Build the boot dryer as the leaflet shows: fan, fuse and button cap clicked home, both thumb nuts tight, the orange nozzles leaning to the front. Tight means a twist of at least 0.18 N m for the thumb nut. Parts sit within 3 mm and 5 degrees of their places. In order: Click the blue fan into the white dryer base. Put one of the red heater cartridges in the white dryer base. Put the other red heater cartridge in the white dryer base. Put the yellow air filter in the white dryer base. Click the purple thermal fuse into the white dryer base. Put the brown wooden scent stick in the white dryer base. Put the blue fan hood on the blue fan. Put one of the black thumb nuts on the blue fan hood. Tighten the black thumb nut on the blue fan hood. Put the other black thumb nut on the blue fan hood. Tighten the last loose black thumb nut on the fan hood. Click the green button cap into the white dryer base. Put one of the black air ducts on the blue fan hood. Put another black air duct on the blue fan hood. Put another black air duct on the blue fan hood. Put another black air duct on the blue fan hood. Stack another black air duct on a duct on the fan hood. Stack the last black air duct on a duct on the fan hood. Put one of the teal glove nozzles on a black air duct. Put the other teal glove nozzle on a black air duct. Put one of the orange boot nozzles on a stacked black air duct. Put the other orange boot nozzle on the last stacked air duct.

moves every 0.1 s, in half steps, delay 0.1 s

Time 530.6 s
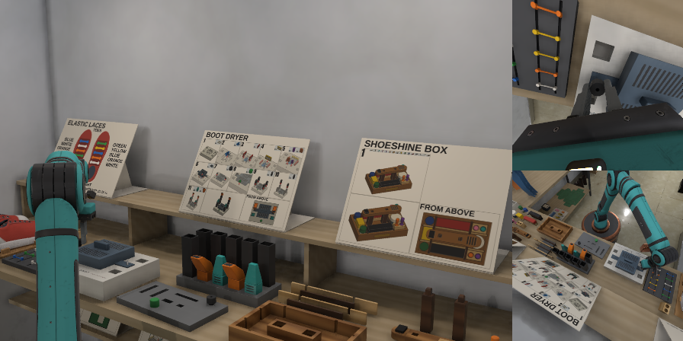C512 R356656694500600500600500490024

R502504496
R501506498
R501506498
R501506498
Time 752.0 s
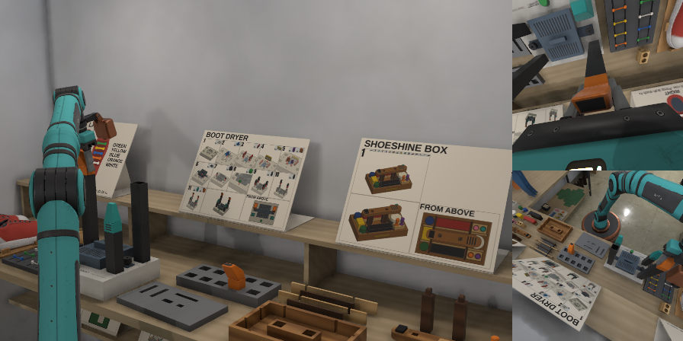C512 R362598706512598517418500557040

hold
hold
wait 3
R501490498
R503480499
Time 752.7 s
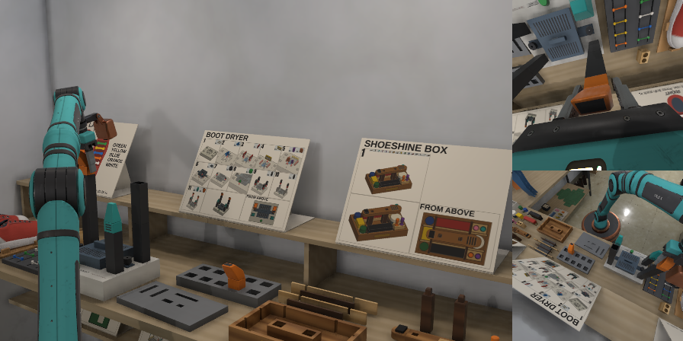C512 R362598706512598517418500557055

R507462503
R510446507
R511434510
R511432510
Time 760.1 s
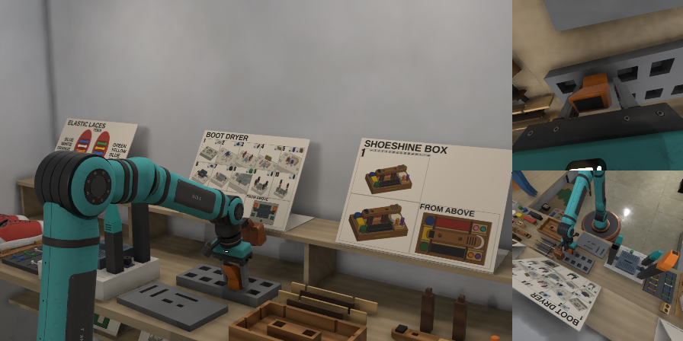C512 R485668637512598517418500557039

R501498498500500500490
R499498497500500500490
R498498499500500500490
hold
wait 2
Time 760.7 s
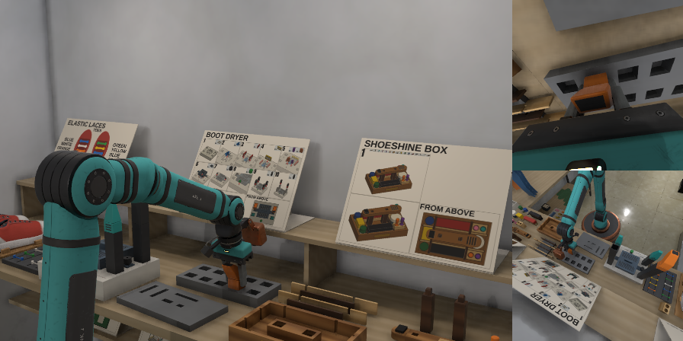C512 R485668637512598517418500557039

hold
R499490497
R499480497
R499468497
R499462497
R498456499
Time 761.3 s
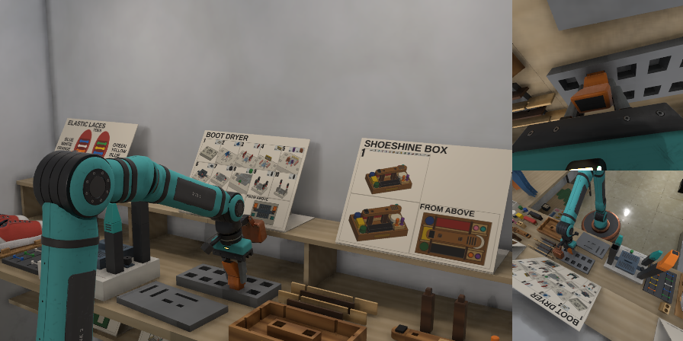C512 R485663637512598517418500557039

R498450499
R498434499
R501414498
R501394498
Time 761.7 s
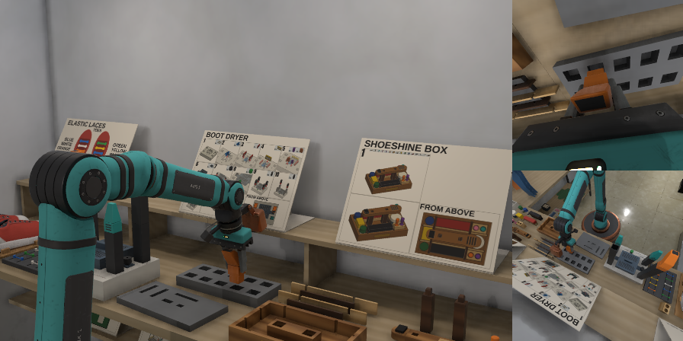C512 R485654637512598517418500557039

R501380498
R500372500
R498368499
R495366502
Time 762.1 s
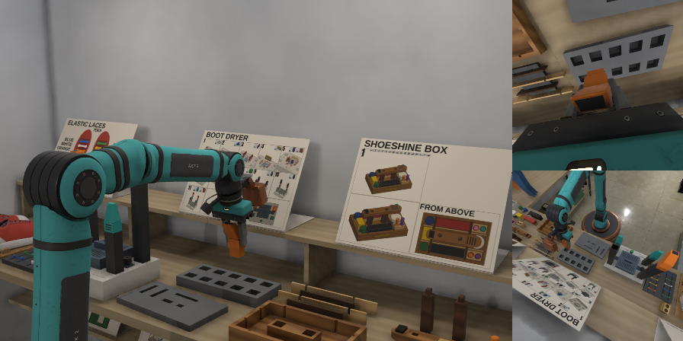C512 R486629637512598517418500557039

R490368502
R480370506
R469374510
R454380518
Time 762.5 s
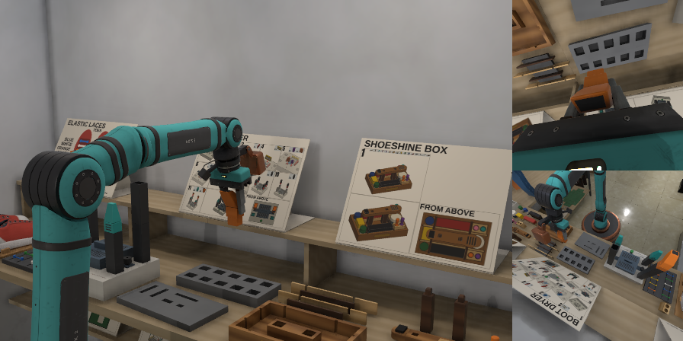C512 R482606639512598517418500557039

R442390526
R424406535
R411420540
R396438544
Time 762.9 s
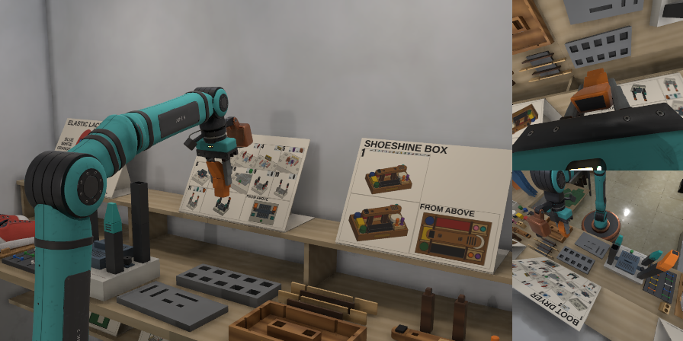C512 R469590645512598516418501557039

R388454547
R382470551
R381484553
R381492553
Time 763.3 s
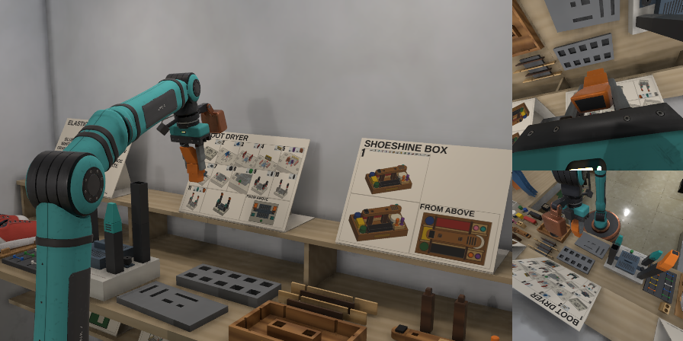C512 R451586653512598516418501557039

R381498553
R381498553
R382500551
R385500553
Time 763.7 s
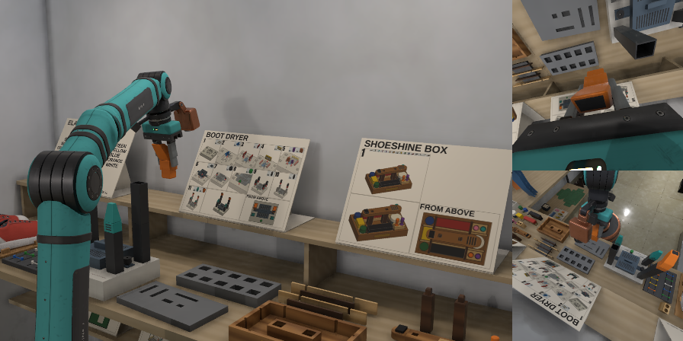C512 R430585663513598516418501557039

R391500549
R408506541
R430514532
R458520518
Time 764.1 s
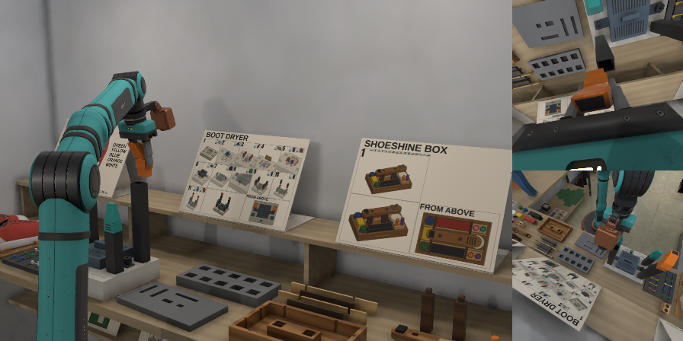C512 R412587671512598516418501557039

R481520507
R497514501
hold
hold
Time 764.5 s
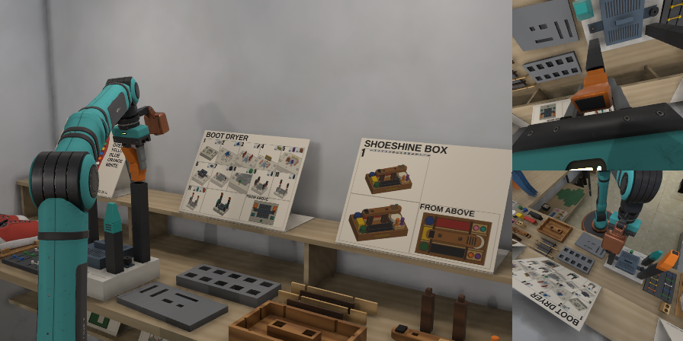C512 R411590672512598516418500557039

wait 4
R502498496
hold
hold
R502496496
hold
hold
R502500496
R501504498
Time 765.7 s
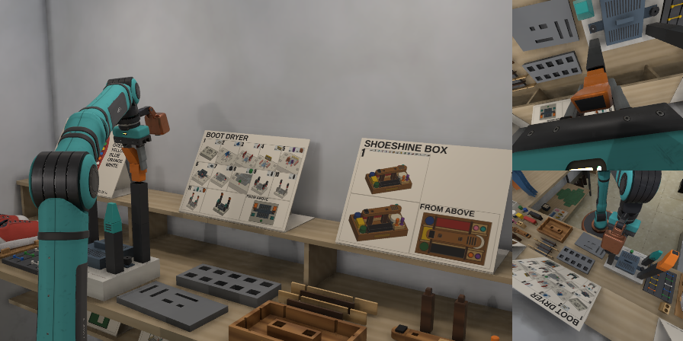C512 R411590672512598516418500557039

R501508498
R501508498
R502510496
R502510496
